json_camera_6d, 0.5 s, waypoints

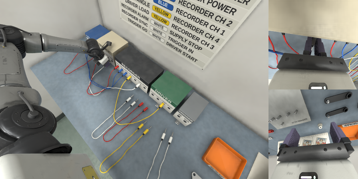R 437 506 355, 0 47 88, -64 -67 36, 94. L -190 -173 805, 19 29 94, 71 62 -33, 12. Base. Head 50 62. Camera 1509, 0 -47 -88
{"right": {"position": [0.437, 0.506, 0.355], "rotation": [-0.764, 0.569, -0.304, -0.645, -0.674, 0.361], "gripper": 0.094}, "left": {"position": [-0.190, -0.173, 0.805], "rotation": [0.679, -0.729, 0.089, 0.710, 0.621, -0.333], "gripper": 0.012}, "base": [0.000, 0.000, 0.000], "head": [0.871, 1.081]}

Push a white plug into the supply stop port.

{"right": {"position": [0.437, 0.506, 0.355], "rotation": [-0.764, 0.569, -0.304, -0.645, -0.674, 0.360], "gripper": 0.094}, "left": {"position": [-0.187, -0.174, 0.804], "rotation": [0.679, -0.728, 0.091, 0.710, 0.621, -0.332], "gripper": 0.000}, "base": [0.000, 0.000, 0.000], "head": [0.871, 1.081]}
